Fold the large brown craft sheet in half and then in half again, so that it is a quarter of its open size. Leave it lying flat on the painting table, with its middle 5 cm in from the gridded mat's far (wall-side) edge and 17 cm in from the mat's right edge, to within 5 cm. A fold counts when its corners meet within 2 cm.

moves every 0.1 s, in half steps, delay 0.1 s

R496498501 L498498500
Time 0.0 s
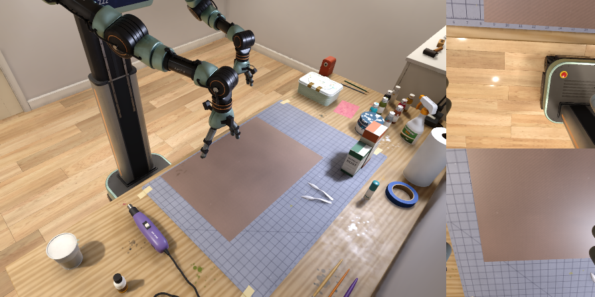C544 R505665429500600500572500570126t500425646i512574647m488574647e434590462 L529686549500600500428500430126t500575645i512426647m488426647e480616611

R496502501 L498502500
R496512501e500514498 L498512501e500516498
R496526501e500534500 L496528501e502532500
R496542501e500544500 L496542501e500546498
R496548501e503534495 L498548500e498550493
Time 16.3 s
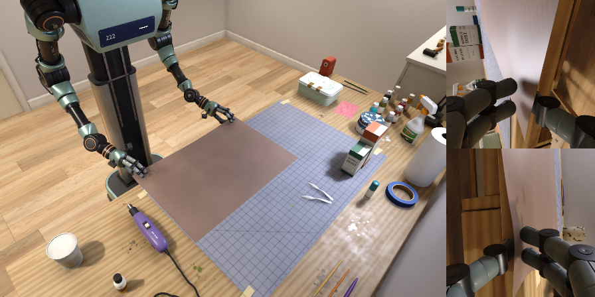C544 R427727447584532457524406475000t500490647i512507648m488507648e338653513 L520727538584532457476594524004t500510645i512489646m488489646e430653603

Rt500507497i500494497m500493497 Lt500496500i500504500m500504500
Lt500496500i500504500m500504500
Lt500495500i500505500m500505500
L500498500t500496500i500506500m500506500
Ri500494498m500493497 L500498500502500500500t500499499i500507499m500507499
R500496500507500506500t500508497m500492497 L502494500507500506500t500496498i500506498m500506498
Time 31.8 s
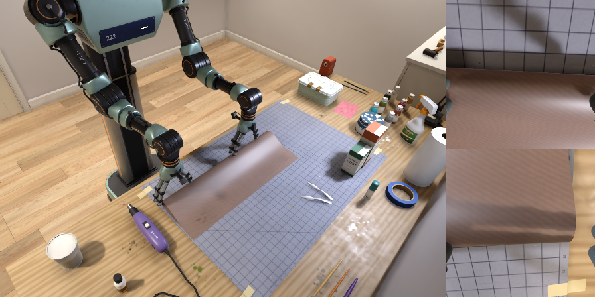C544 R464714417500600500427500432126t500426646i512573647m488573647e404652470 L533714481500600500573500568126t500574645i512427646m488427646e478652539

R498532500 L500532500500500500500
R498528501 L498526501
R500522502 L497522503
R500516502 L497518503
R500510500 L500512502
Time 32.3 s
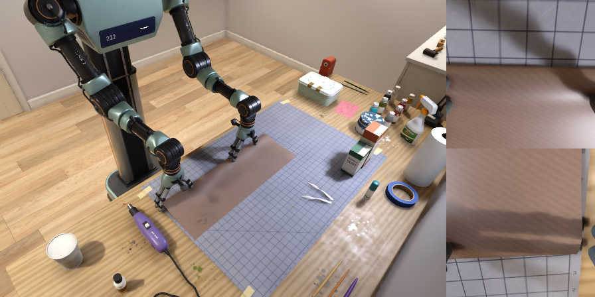C544 R464723417499600501426500432126t500426646i512573647m488573647e404651468 L533723481500600500574500567126t500575645i512427646m488427646e479651538

hold
R498500501
hold
hold
Lt500499500
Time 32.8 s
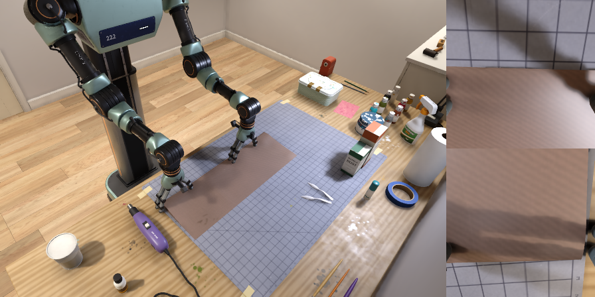C544 R464724417500600501426500432126t500425645i512573647m488573647e404651468 L533724481500600500574500568126t500575645i512427646m488427646e480651538

R498502501 L498502501
R498504501t500501500 L498504501
R498506501 L498506501
R500508502 L498508500t500499501
Li500501501m500501501
Rt500502501
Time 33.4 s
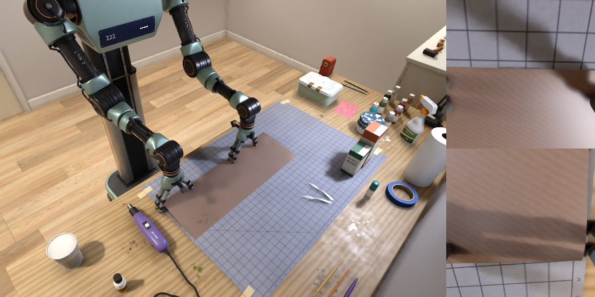C544 R464725417501600501426501432126t500425645i512573647m488573647e404651467 L533724481500600500574500568126t500575645i512426646m488427646e480651538

hold
Lt500498501i500501500
hold
Rt500502501
R500508502
R500510502t500503501
Rm500500499
Rt500503502
hold
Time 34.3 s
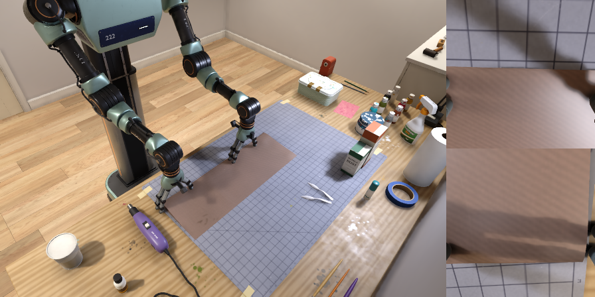C544 R464725417501600501427502432126t500425645i512573647m488573647e405651467 L533724481500600500574500568126t500575646i512427646m488427647e480651538

hold
R498480501 Lt500497501
R496450501
R484426498t500501500
R468422496t500499499 L497508503
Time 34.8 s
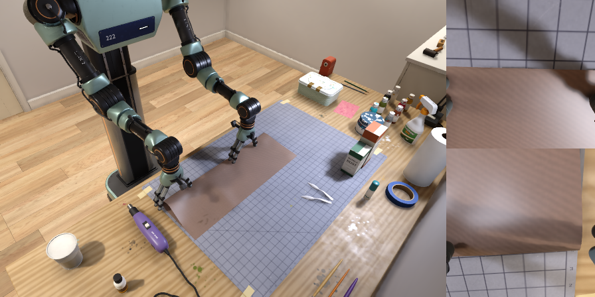C544 R464718417501600501427501432126t500428647i512573647m488573646e404652468 L533724481500600500574500568126t500574645i512427646m488427647e480651538

R465436493t500498499 Lm500500499
R471454493
R484476496 L498508501
R494492499 Li500502501
Lm500501501
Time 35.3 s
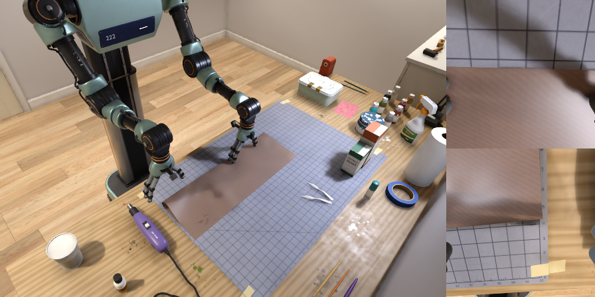C544 R457706416500600500426500432126t500426646i512573647m488573646e400654470 L533724481500600500574500568126t500574645i512427646m488426646e480651538

hold
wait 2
R502500499 Lm500501501
R502502499
hold
hold
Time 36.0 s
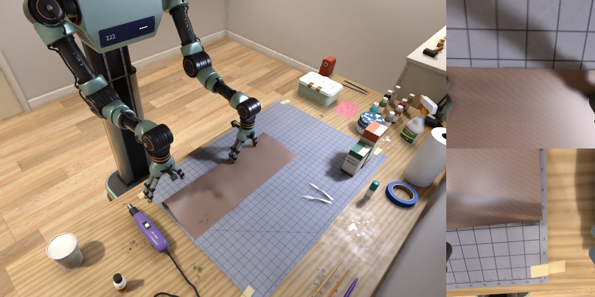C544 R457707415500600500426500432126t500426646i512573647m488573646e400654470 L533724481500600500574500568126t500574645i512427646m488427647e480651538

hold
R502500500t500508500i500491500m500490501
R504504501t500512500i500488500m500487501 Li500503502
R508506502i500489500m500488500 Li500503501
R510508502t500508499i500489499m500490499
R510508500t500506500i500489500m500490500 Lm500502500
R510508500502498499500t500506500i500489500m500489500 Lt500497501
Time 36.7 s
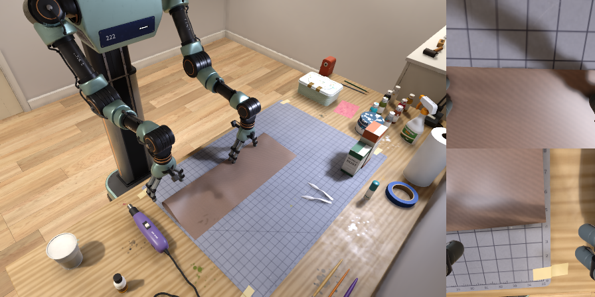C544 R459708416500600500426500432104t500438646i512560647m488559647e401654470 L533724481500600500574500568126t500574645i512427647m488427647e480651538

R510508502t500506500i500488500m500488500
R510508502t500507500i500488500m500489500
R510508502t500508500i500489500m500490500
R510506502t500509500i500495500m500495500
R510508502t500509500i500496500m500496500
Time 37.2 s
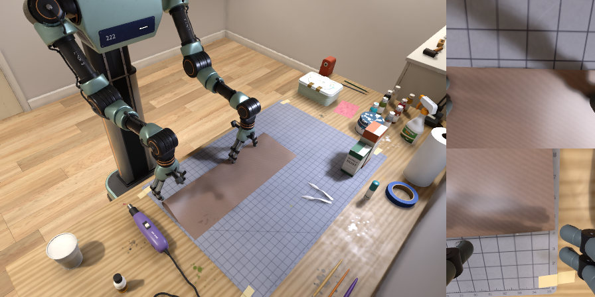C544 R461710416500600501427501432078t500448646i512543647m488543647e402652469 L533724481500600500574500568126t500575645i512427646m488427646e480651538

R510508500500498500500t500509500
R510508500t500499500i500497500m500497500
R510508502t500500499i500497500m500496500
R507506504t500500499i500499500m500499500 Lt500496501m500502501
R504506501496500501500t500505500i500498500m500498500
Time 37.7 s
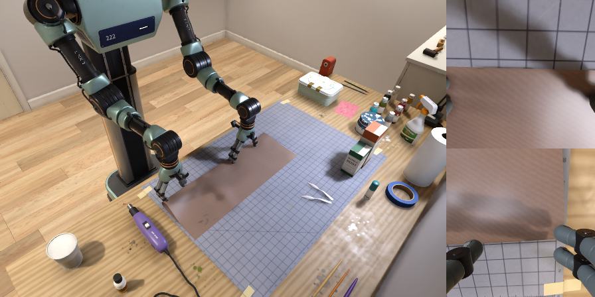C544 R464713416500600502428501431066t500455646i512538647m488538647e404651468 L533724481500600500574500568126t500575645i512427646m488427646e480651538

R502518500t500503500i500501500m500501500 Lt500496502i500503502
R500534502t500503500 Lt500496502m500502502
R500538500
R500534500m500501500
R500528500i500501500 Lm500502501
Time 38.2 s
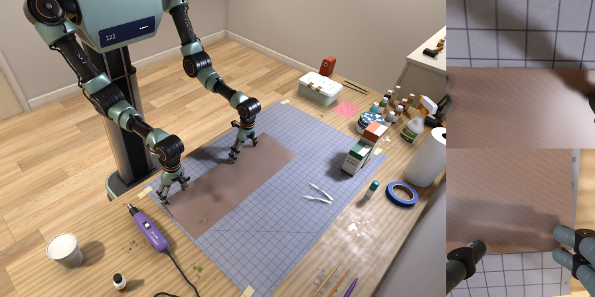C544 R465719416499600500428499431062t500459645i512538647m488538647e405651467 L533724481500600500574500568126t500574646i512427647m488427647e480651538

R498526501
R498520500 Lm500502500
R500512500
R500510502m500501500 Li500504500
hold
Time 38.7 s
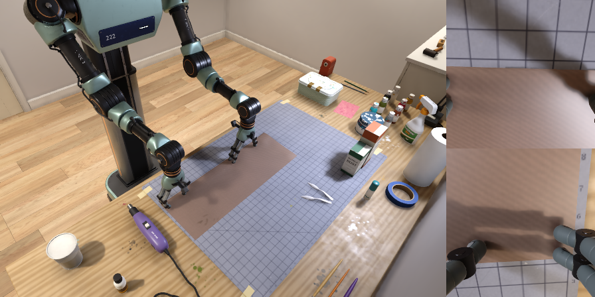C544 R465724416499600499428499431062t500459645i512538646m488538646e405650466 L533724481500600500574500568126t500574646i512427647m488427647e480651538

hold
Rt500501501
Ri500501501 Li500502501
hold
R498508500
Rm500501501
Li500501501
Lt500497501
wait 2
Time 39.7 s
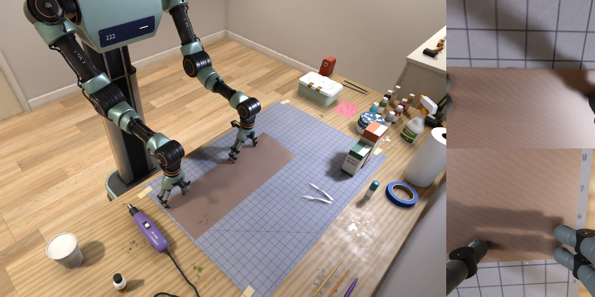C544 R465724416500600500428499431062t500460646i512539647m488539647e405650466 L533724481500600500574500568126t500574646i512428647m488427647e480651538

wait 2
Li500500501
hold
Lm500501500
Rt500500499 Lt500498501
Li500500499m500499500
hold
Rm500501500 Lt500499501
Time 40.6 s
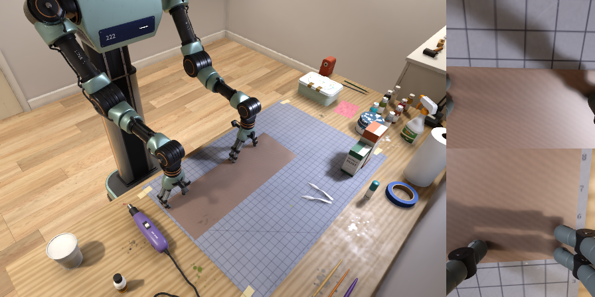C544 R465724416499600499427499431062t500460645i512539647m488539647e406650466 L534724481500600500574500568126t500573646i512427647m488427647e480651538

R498494501
R498466501t500500501
R492436498 Lt500499500
R476418496m500499500
R464426495
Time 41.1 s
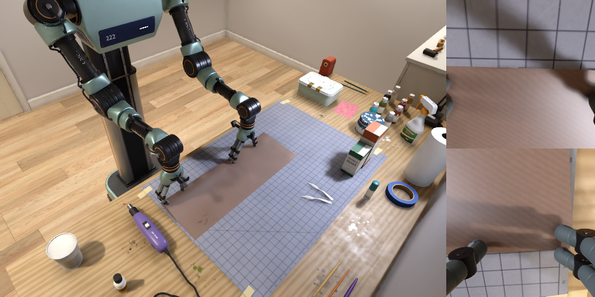C544 R463715416500600500428499431063t500460646i512540647m488539647e405651468 L533724481500600500574500568126t500574646i512428646m488427647e480651538

R467446494
R477468492 Lm500500499
Li500499500
hold
R500498502
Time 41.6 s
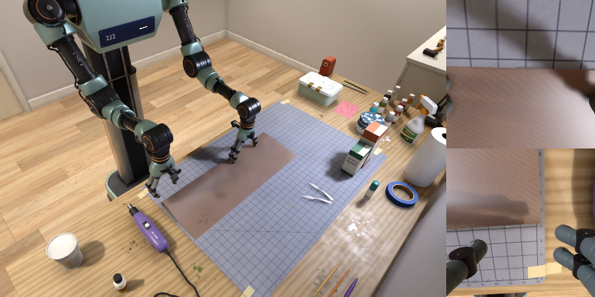C544 R457705414500600500428500431062t500460646i512540647m488539647e400654469 L533724481500600500574500568126t500574645i512427646m488427646e480651538

hold
Lm500500501
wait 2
L495508503500498500500
L493506504500492500500
L490504508500486502500
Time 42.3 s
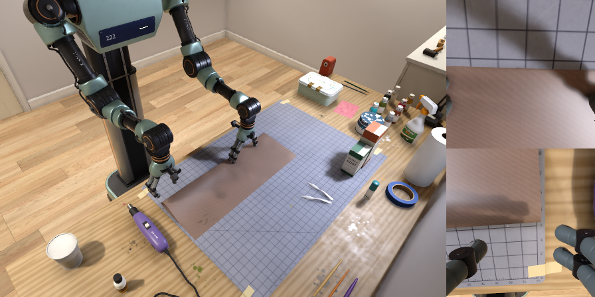C544 R457705414499600500428500431062t500460646i512540647m488539647e400654469 L533724481500600500573500568126t500574645i512426646m488427647e480651538

L485504509501480502500i500501501m500501500
L483506510501476502500
L481506510501476502500i500501500
L479506509501474502500
L480504507501474504500
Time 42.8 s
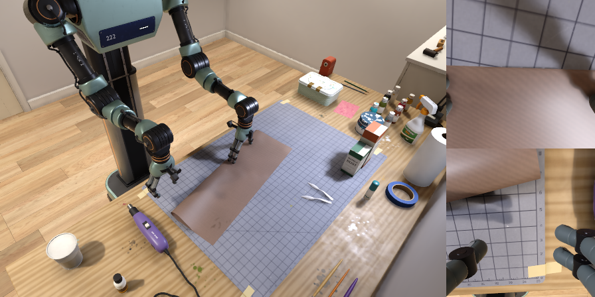C544 R457705414499600500428500431062t500460646i512540647m488539647e400654469 L530724482499600500559500580126t500574645i512427647m488427646e478653539

L478504505503476505500
L477506502502476507500
L477504502502476507500
L475504502502474507500
L473504500502474507500
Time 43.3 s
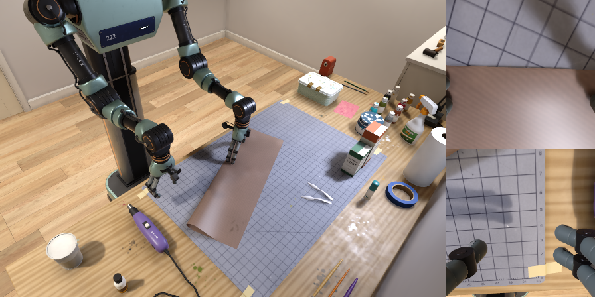C544 R458705414499600500428500431062t500460646i512540647m488539647e400654469 L526724483495600502541500591126t500575645i512427646m488427646e475653540

L472504497502476509500t500498501m500501501
L470504497502476509500
L468504496501476511500
L468506496501476511500
L468506494501476511500
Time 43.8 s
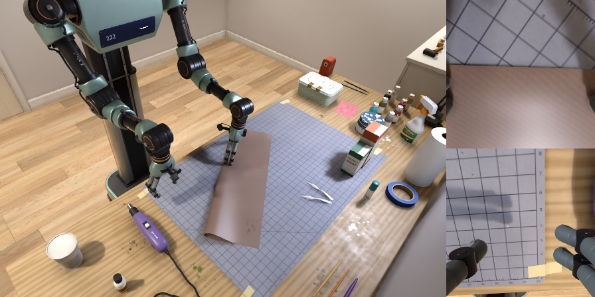C544 R458705414499600500428500431062t500460646i512540647m488539647e400654469 L519724482488599501520501598126t500575645i512427646m488427647e474654539

L467504494499476512500t500497501
L463504491499476512500
L461506490499476512500
L462504488499476514500
L460504488498474516500m500500501
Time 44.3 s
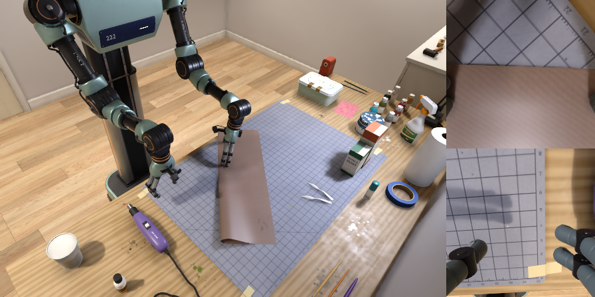C544 R458705414499600500428500431062t500460646i512540647m488539647e400654469 L511724479479598498499502600126t500574645i512427646m488427647e472654539

L460504486496476516500m500501500
L460504486496476516500m500501500
L458504486496476516500
L456504485494476515500
L455504483494476515500
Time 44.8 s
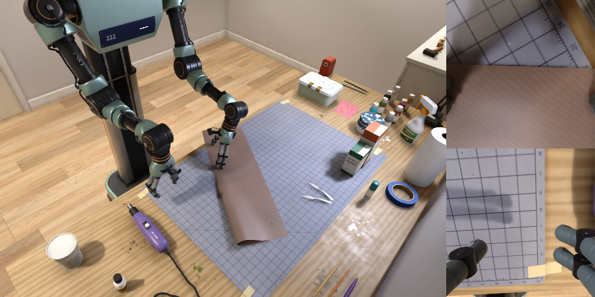C544 R458705414499600500428499431062t500460646i512540647m488539647e400654469 L502724475467594490477503597126t500574645i512427646m488427646e469655540

L459504484494478515500
L468504488493484511500
L479504493496490507500
L486502497
L494502499498498501500
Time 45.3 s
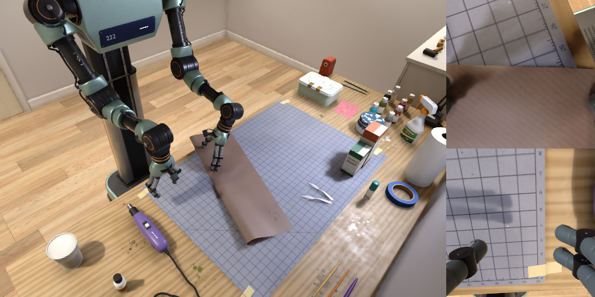C544 R458705414499600500428500431062t500460646i512540647m488539647e400654469 L494724471461590481463503593126t500574646i512427646m488426646e466657542

Lt500498501m500502501
hold
Rt500502500i500498500m500498500 L498502501t500497501i500502500m500503500
R504498501508502492500t500505500i500495500m500495500 L499480504496500499500t500490500i500510500m500511500
R509498504516504483500 L502452507494500499500t500488500i500512500m500512500
R515494508519506480500t500505500i500495500m500495500 L501446511491500496500t500490499i500512500m500512500
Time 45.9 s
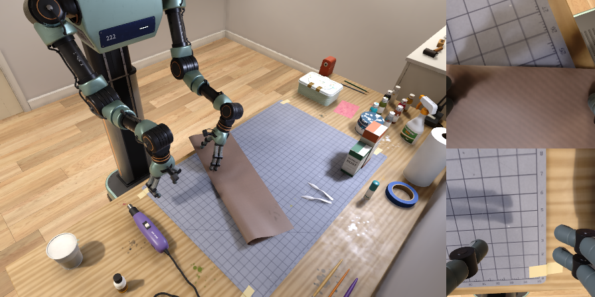C544 R458705414501600502427502431059t500461646i512538647m488537647e400654468 L494723471461590480463504593123t500571646i512430647m488430647e465657542

R520494511521508481500t500505500i500494500m500495500 L496464517489500495500t500493499i500511500m500511500
R525494514518508484500t500506500i500494500m500495500 L491478529487500495500t500494500i500512500m500512500
R527494515516508485500t500506500i500494500m500495500 L491476537483498492500t500494500i500512500m500512500
R529494515513506489500t500506500i500494500m500495500 L492474541480498491500t500494500i500512500m500511500
R527494515511506490500t500506500i500494500m500494500 L491476543480500491500t500493500i500512500m500512500
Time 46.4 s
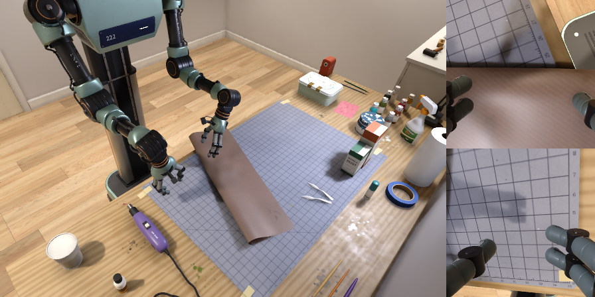C544 R464704417518597518425525439044t500469646i512530647m488530647e397653463 L493713477466589470462516591091t500557646i512449647m488449647e458661552

R529494515510506492500t500506500i500494500m500494500 L489478543480500491500t500492500i500512500m500512500
R529494515510506494500t500506500i500494500m500494500 L489480543480498491500t500491500i500511500m500512500
R530494513507508496500t500506500i500494500m500494500 L491482545480498491500t500491500i500505500m500505500
R527494515505508495500t500506500i500494500m500494500 L490486547480498489500t500491500i500504500m500505500
R527494515505506497500t500506500i500494500m500494500 L490490547478500488500t500491500
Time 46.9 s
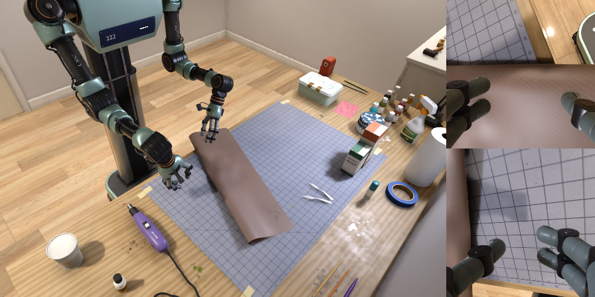C544 R473703421525594525424535446027t500478646i512522647m488522647e401651462 L491708487474584453464536586064t500546646i512465647m488465647e451663572

R527494515504506499500t500506500i500493500m500494500 L490494549478500488500t500500499m500502500
R530494513504508499500t500506500i500493500m500494500 L490496549480498489500t500498499i500504499m500504499
R529494515504506499500t500505500i500493500m500494500 L492498548480498489500t500495500i500501500m500501500
R527494515504506499500t500502499i500498499m500497499 L492500548482498489500t500496500i500502500m500502500
R527494515504506499500t500504498i500496498m500497498 L494502550484498490500t500499500i500499500m500499500
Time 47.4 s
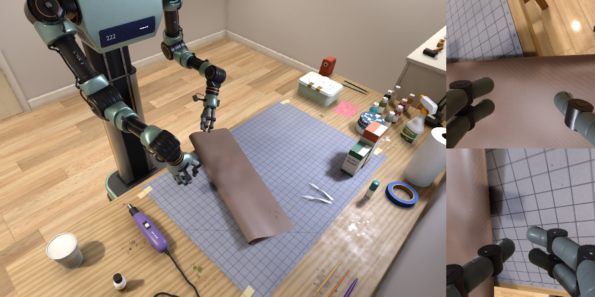C544 R480702425528592528421538452010t500487646i512513647m488514647e405649462 L490706499483577438468555577054t500539645i512468646m488468646e448659596

R527494515504508501500t500501500i500498500m500497500 L494502548484498490500t500498500m500499500
R528494513504506501500i500499500 L494502548484498490500i500499500
R530492513504506501500m500499501 L492502548482498489500
R529494515504506501500 L492502548480496489500
R527494515504508501500 L490504549478496488500
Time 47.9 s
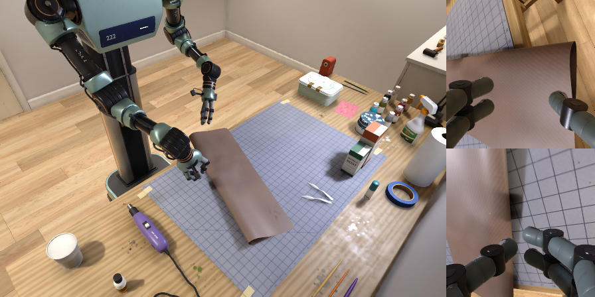C544 R488701428529591530418539458005t500489646i512510647m488510647e411646462 L489706512491568427472568567050t500535645i512467646m488467646e449648617

R528494513504506501500 L488506547476498488500
R524494512504504501500 L490508539476498488500
R517494508502504500500 L491510527478498490500
R513496507502504500500 L491512520480500491500
R513496507502504500500 L489512518482500491500
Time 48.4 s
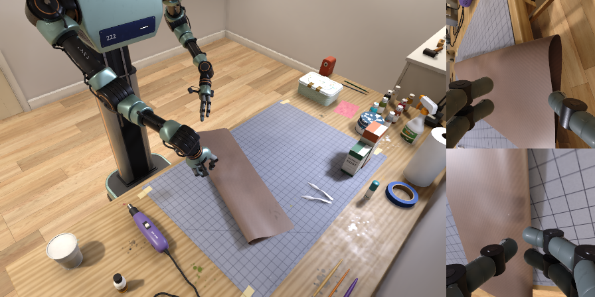C544 R495700432529590531416540464005t500489646i512510646m488510647e416642462 L487708522498552415478583551050t500535645i512467646m488467646e448638628

R511496507502504500500 L492512515482500491500
R511496507504504501500 L493516513482500491500
R507496504504504501500 L494510509487500493500
L497502503495500497500
hold
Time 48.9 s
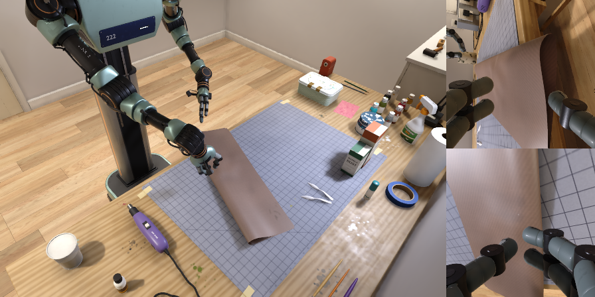C544 R499699433529590533414540468005t500489646i512510646m488510647e418639461 L486712526502539408484591538050t500535645i512467646m488467646e444639626

L498498500
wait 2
L498500500
R496498501
L499500498
hold
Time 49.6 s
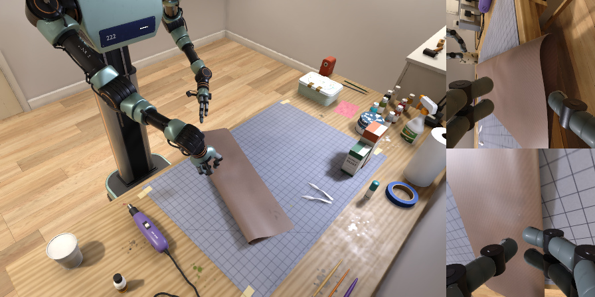C544 R499699433529590533414540468005t500489646i512510646m488510647e418640461 L486712526502538408484591538050t500535645i512467646m488467646e444639626

hold
hold
R498504500 L498504501
R498518500e500518500 L498518501e500520498
R496536499e500536500 L498536500e500538498
R496548501e500546500 L498548500e499550496
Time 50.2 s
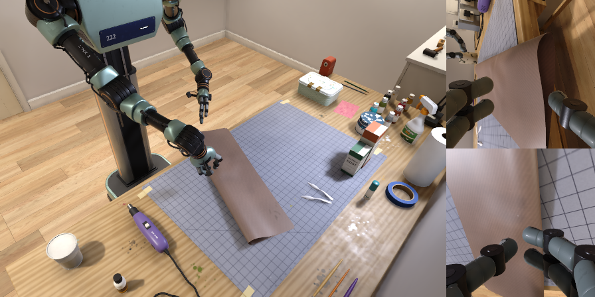C544 R499701433529590533414540468005t500489646i512510646m488510647e418641461 L486714525502538408484591538050t500535645i512467646m488467646e444641626

R498546500e502542500 L498546500e499546496
R498544501e502542500 L498544501e500544498
R498534501e501542502 L498536501e501540502
R498518501e501534502 L498520501e502528507
hold
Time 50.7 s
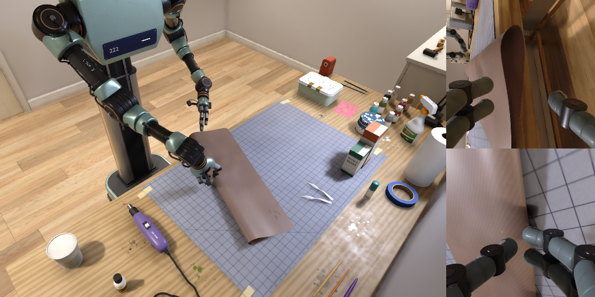C544 R498714433529590533414540468005t500489646i512510646m488510647e418653461 L486726525502538408484591538050t500535645i512467646m488467646e444653625

hold
R498498500 L498498500
hold
hold
R502498500498500500500 L503500488494500499500
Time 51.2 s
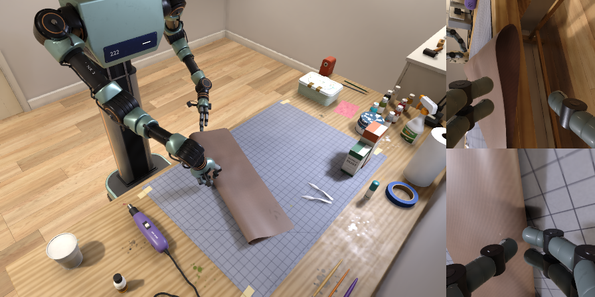C544 R498714433529590533414540468005t500489646i512510646m488510647e418655461 L486727525502538408484591538050t500535645i512467646m488467646e444655626

R505498503 L510500469489500495500
R507498504496500501500 L514500458489500495500
R507498504 L517500457495500497500
R509496506498502500500 L516500461
R509496506498502500500 L512498468
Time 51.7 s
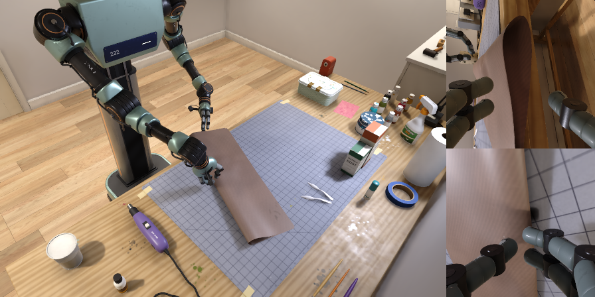C544 R500714434529591531414539467005t500489646i512510646m488510647e419654462 L489727518503532405487594531050t500535645i512467646m488467646e443660619

R509496504496500501500 L507498479
R509496504496500501500 L505498487
R505496503 L502498492
hold
hold
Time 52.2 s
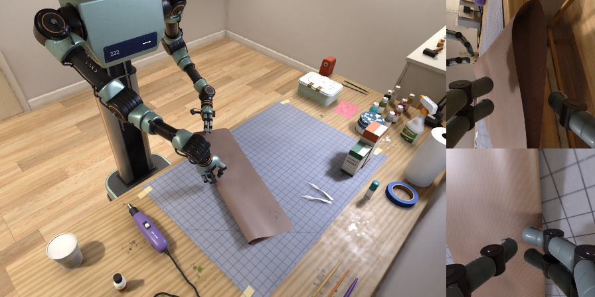C544 R503714435529592528413537467005t500489646i512510646m488510647e421653463 L491727512503532405487594532050t500535645i512467646m488467646e444664615

R498500501 Li500501500m500501500
R501506502 Lt500495500i500505500m500505500
R503512503
R503514503 Lt500495500i500505500m500505500
R503514503 Lt500495500i500505500m500505500
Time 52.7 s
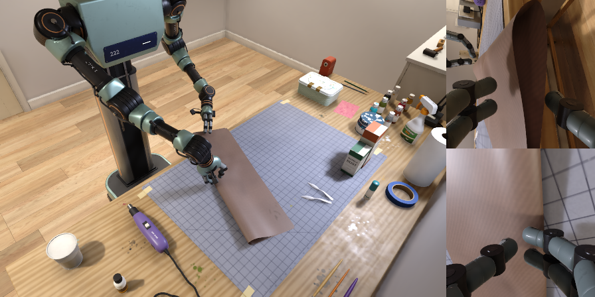C544 R504716435529592528413537467005t500489646i512510646m488510647e421652463 L491727512503532405487594532043t500531645i512471647m488471647e444664615

R503512503 L498496501t500495500i500505500m500505500
R504510501 Lt500495500i500505500m500505500
R503510503 L498496500t500495500i500505500m500505500
R501510502 Lt500495500i500505500m500505500
R501510502 L498496500t500495500i500505500m500505500
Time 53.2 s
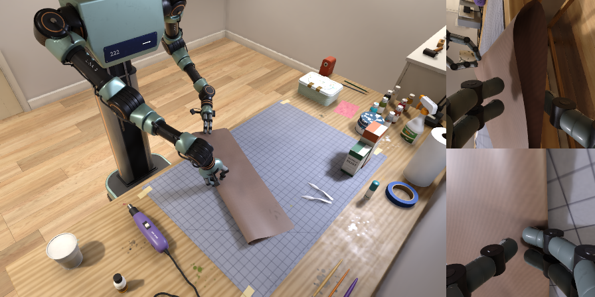C544 R505719436529592528413537467005t500489646i512510646m488510647e423650461 L491727512503532405487594532029t500524645i512478646m488478646e444663615

R501510502 Lt500495500i500505500m500505500
R501508502 Lt500495500i500505500m500505500
R501506502 Lt500495500i500505500m500505500
R501506502 L498496501t500495500i500505500m500505500
R501504502 Lt500495500i500505500m500505500
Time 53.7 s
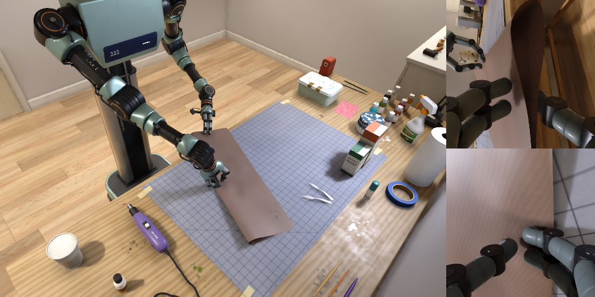C544 R506722436529592528413537467005t500489646i512510646m488510647e424648460 L491727512503532405487594532015t500517645i512484647m488485647e444663615

R500502500 L498496500t500495500i500505500m500505500
Lt500495500i500505500m500505500
R498500500 L500496500t500495500i500505500m500505500
Lt500495500i500505500m500505500
Lt500495500i500505500m500505500
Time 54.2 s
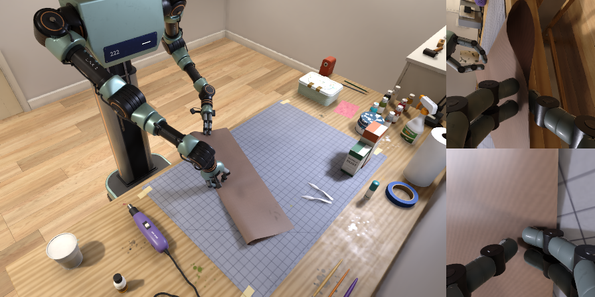C544 R507723436529592528413537467004t500489646i512510646m488510647e425646459 L491726512503532405487594532001t500510645i512491647m488491647e444663616

Lt500495500i500506500m500506500
L498496500t500494499i500507499m500506499
Lt500498499i500508499m500507499
Ri500501501 L498498500t500493497i500506497m500506497
Lt500492497i500506497
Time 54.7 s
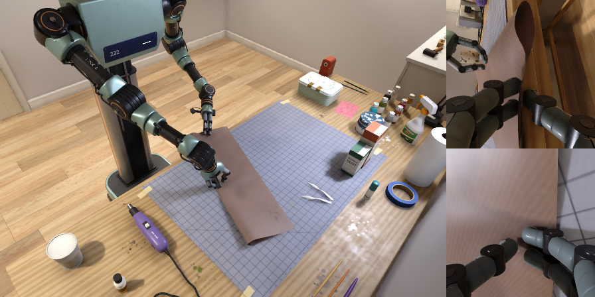C544 R507723436529592528413537467004t500489646i512510646m488510647e425646459 L491726512503532405487594532000t500510647i512494649m488494648e444663616

hold
hold
R498502501
R498504501
R498504501
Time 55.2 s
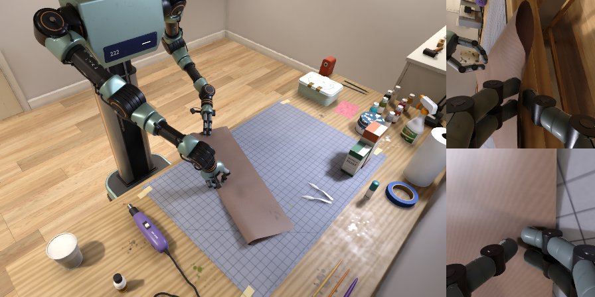C544 R507723436529592528413537467004t500489646i512509646m488510647e425646459 L491726512503532405487594532000t500509647i512493648m488493648e444663616

Ri500503502
Ri500504502
R498502501i500505502
hold
Ri500506503
Ri500507503 L498490500
L499470496502500500500
Ri500508503 L501448494504500501500
